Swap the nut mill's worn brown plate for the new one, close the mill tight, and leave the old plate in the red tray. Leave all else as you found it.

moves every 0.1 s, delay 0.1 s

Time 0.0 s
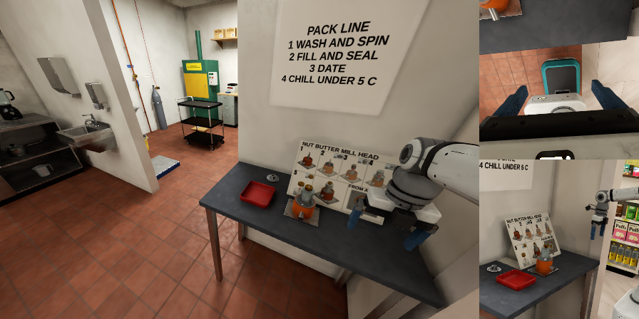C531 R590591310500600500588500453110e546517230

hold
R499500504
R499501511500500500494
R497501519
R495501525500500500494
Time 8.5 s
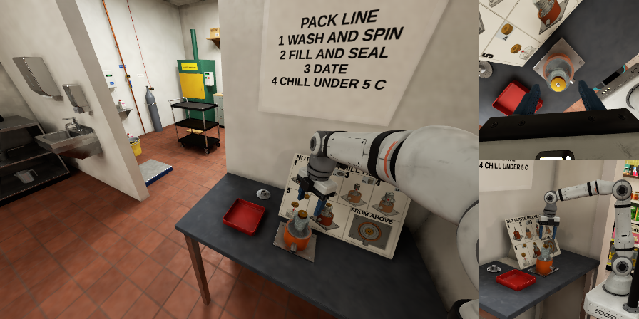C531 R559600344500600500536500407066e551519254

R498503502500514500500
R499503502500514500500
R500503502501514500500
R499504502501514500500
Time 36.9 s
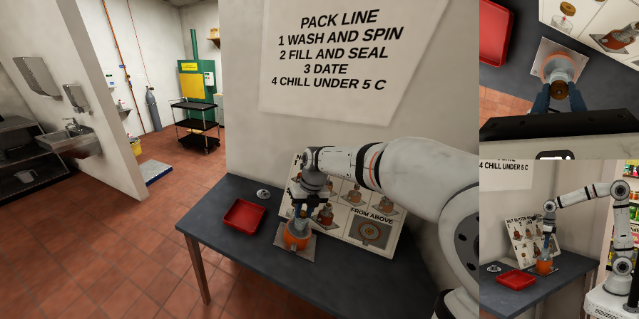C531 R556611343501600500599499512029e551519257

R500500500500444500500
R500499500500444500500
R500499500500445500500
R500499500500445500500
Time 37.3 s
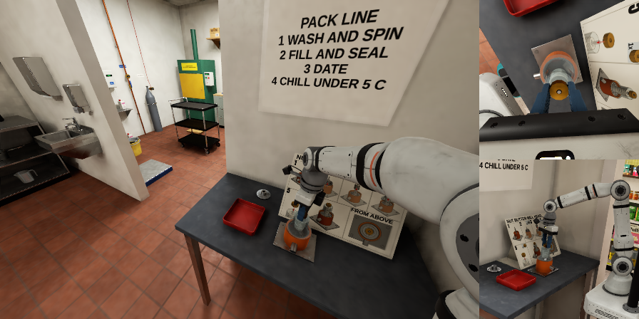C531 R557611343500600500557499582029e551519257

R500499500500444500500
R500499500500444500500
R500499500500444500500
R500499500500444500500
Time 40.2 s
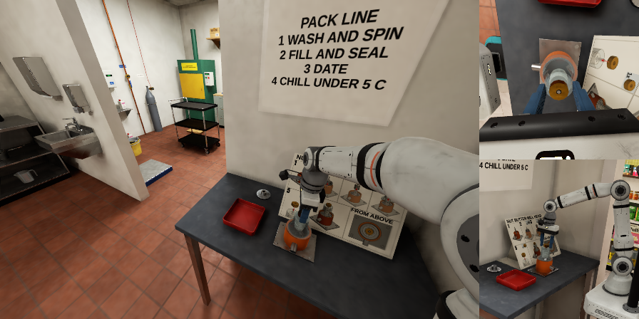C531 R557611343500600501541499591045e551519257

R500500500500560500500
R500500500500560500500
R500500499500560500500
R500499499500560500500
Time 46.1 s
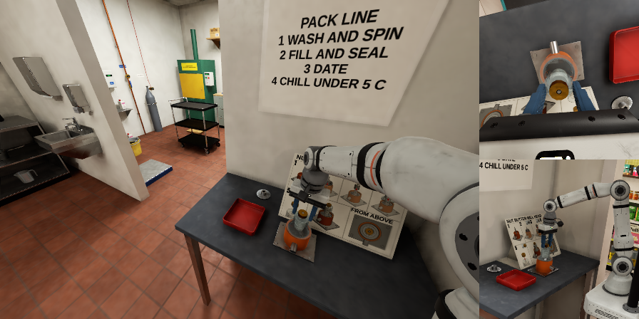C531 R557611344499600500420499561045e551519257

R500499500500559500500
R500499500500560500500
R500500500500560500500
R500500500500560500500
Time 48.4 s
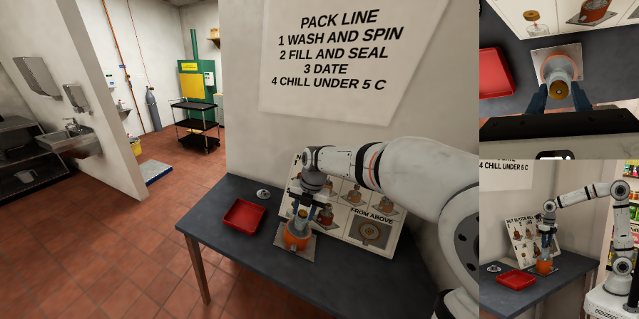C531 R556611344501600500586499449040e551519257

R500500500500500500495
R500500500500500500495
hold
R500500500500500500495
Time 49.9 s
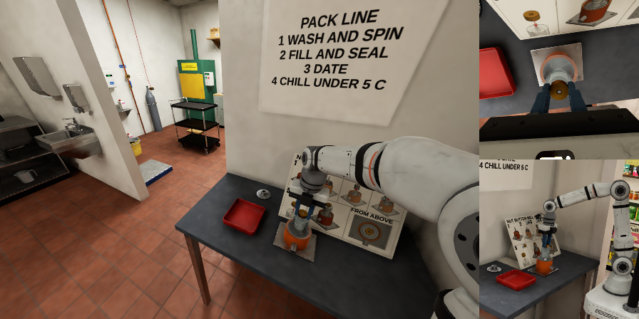C531 R556611344501600500587499450029e551519257

R500500500500452500500
R500500500500445500500
R500500500500444500500
R500500500500444500500
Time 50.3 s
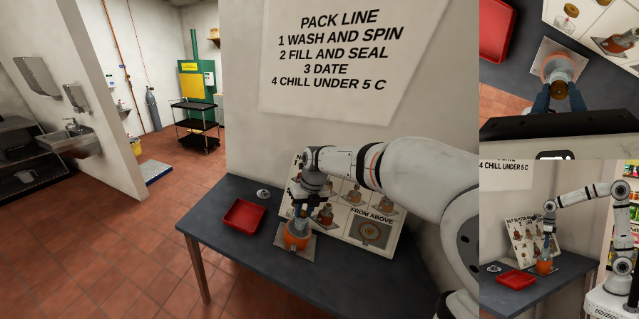C531 R556611344501600501598499518029e551519257

R500500500500444500500
R500500500500444500500
R500500500500444500500
R500500500500444500500
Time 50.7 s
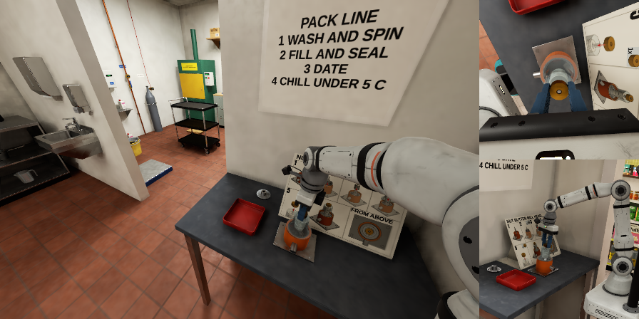C531 R557611343500600501553499585029e551519257

R500500500500444500500
R500500500500444500500
R500500500500444500500
R500500500500445500500
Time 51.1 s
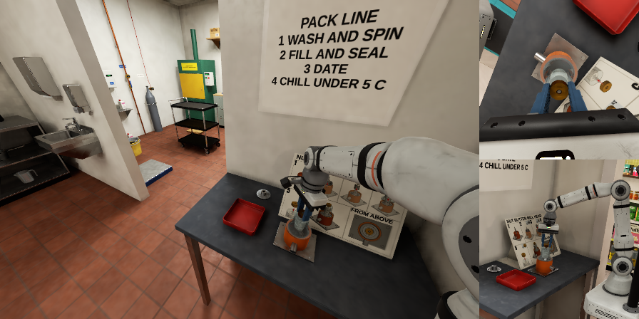C531 R557611344499600501472499596029e551519257

R500500500500445500500
R500500500500453500500
R500500500500474500500
R500500500500492500500
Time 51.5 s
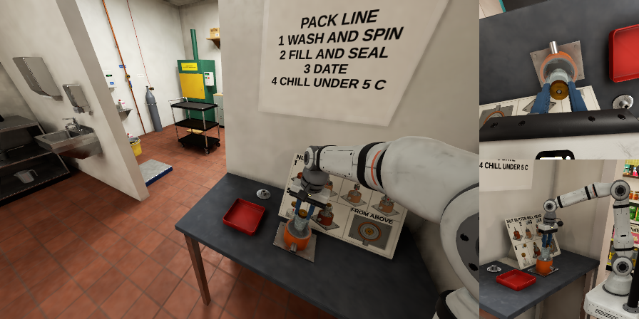C531 R557611344499600500415499553029e551519257

hold
hold
R500499500
R500498500
hold
hold
R500500500500500500516
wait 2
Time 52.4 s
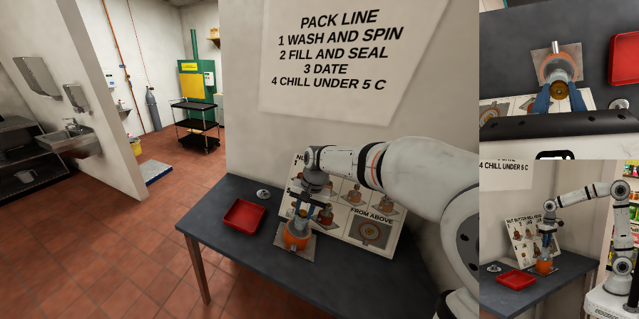C531 R557611344499600500414499551029e551519257

hold
hold
hold
hold
R500500500500513500500
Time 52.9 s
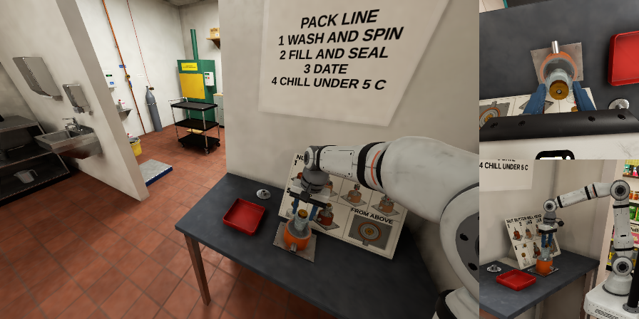C531 R557611344499600500414499551045e551519257

R500500500500537500500
R500499500500554500500
R500499500500559500500
R500500500500560500500
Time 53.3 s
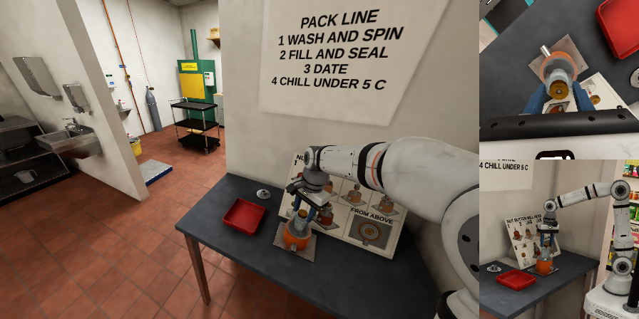C531 R557611344499600501456499590045e551519257

R500500500500560500500
R500500500500560500500
R500500500500560500500
R500500500500560500500
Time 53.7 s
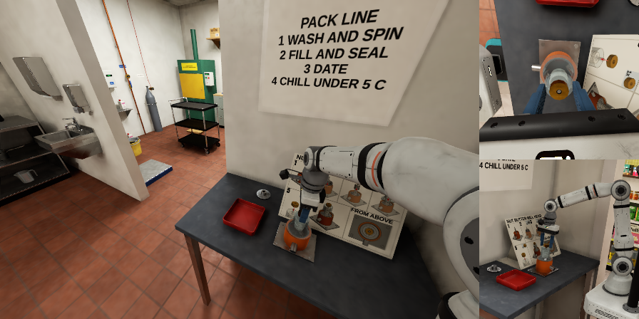C531 R557611343500600501543499590045e551519256

R500500500500560500500
R500500500500560500500
R501500500500560500500
R501499500500559500500
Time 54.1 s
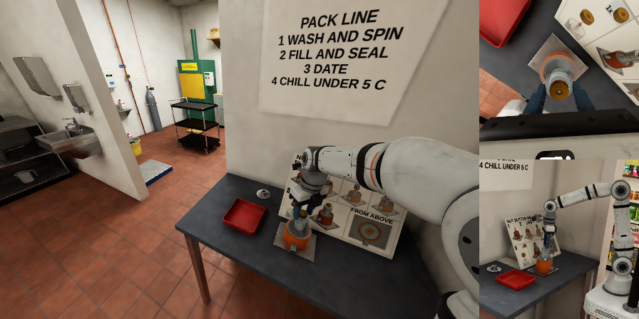C531 R556611344501600501598499522045e551519256

R500499499500559500500
R499500499500547500500
R500500500500523500500
hold
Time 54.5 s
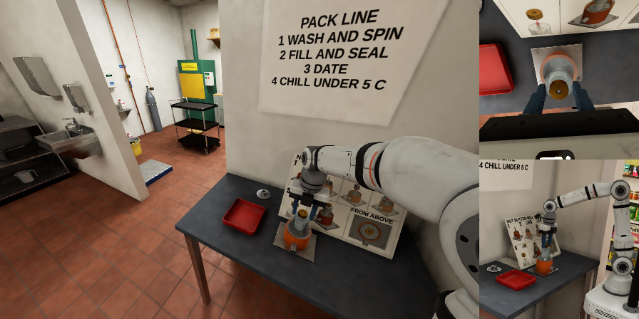C531 R556611344502600500587498450045e551519257

R500500500
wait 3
R500500500500500500495
hold
hold
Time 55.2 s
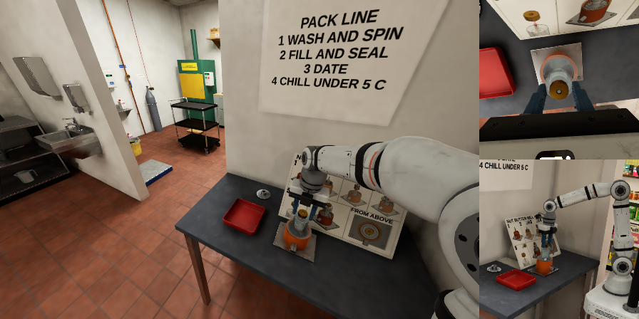C531 R556611344502600500586499449040e551519257

R500500500500500500495
hold
R500500500500500500495
hold
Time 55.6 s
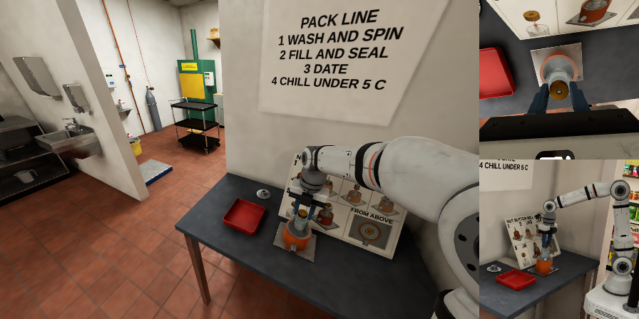C531 R556611344502600500586499449031e551519257

R500499500500500500495
hold
R500499500500500500495
R500499500500500500504
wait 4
R500499500500488500500
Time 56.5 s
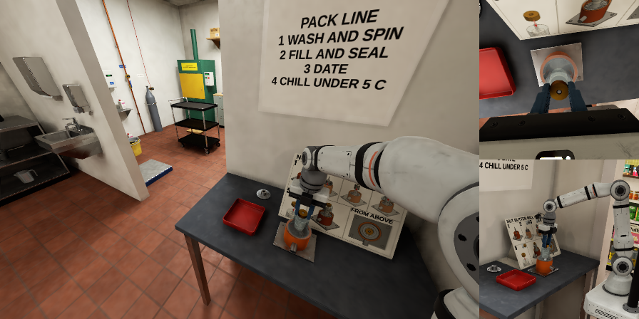C531 R556611344501600500586499449029e551519257

R500499500500465500500
R500499500500450500500
R500499500500445500500
R500499500500444500500
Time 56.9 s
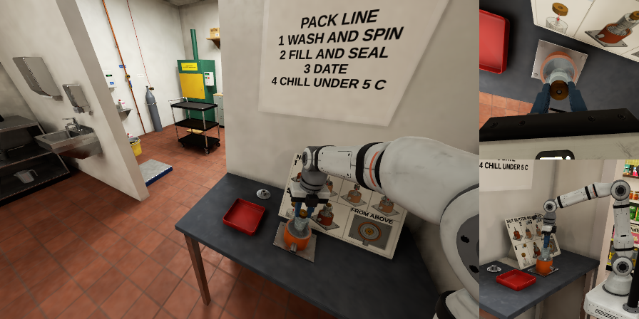C531 R556611344501600500600499490029e551519257

R500499500500444500500
R500499500500444500500
R500499499500444500500
R500499499500444500500
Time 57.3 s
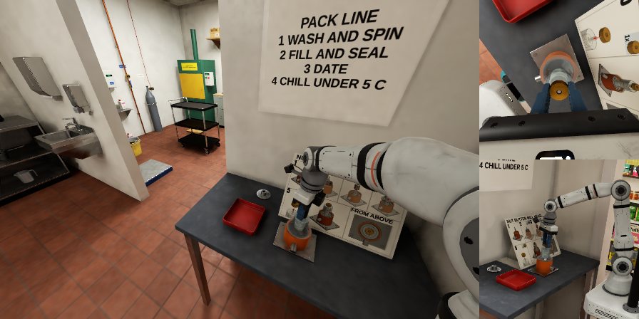C531 R557611343500600501566499575029e551519256

R500499499500444500500
R500499500500444500500
R500499500500444500500
R500499500500444500500
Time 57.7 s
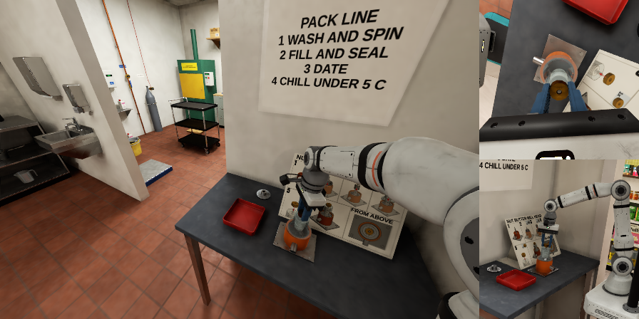C531 R557611343499600501499499600029e551519256

R500499500500444500500
R500499500500444500500
R500499500500457500500
R500499500500479500500
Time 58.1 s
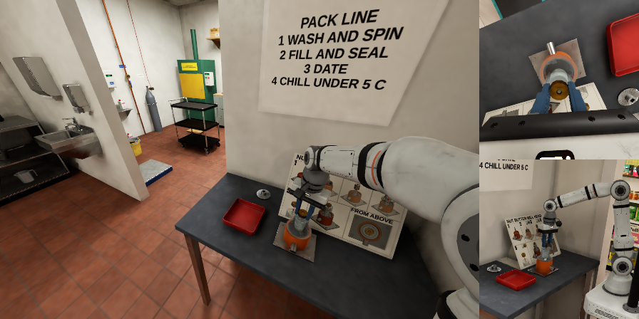C531 R557611344499600500420499560029e551519257

hold
hold
R500498500
hold
R500497500
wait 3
R500498500
hold
hold
R500499500500500500516
hold
hold
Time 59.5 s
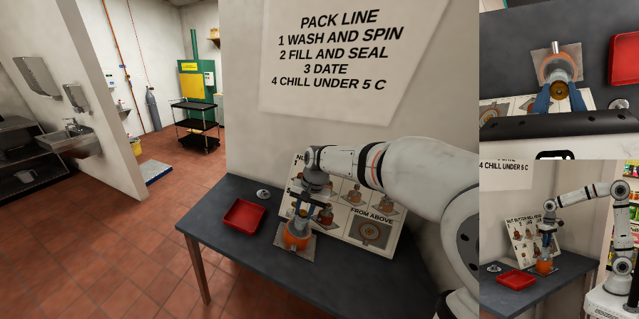C531 R557611344499600500414499551029e551519257

hold
hold
hold
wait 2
R500500499500508499495
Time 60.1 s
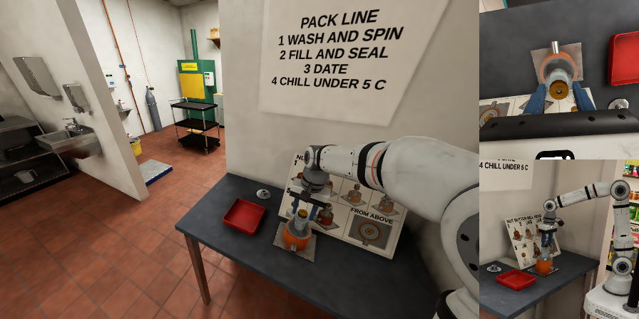C531 R557610344499600500414499551045e551519257

R501501499500518499500
R501501500500533499500
R500501500500546499500
R499500500500553500500
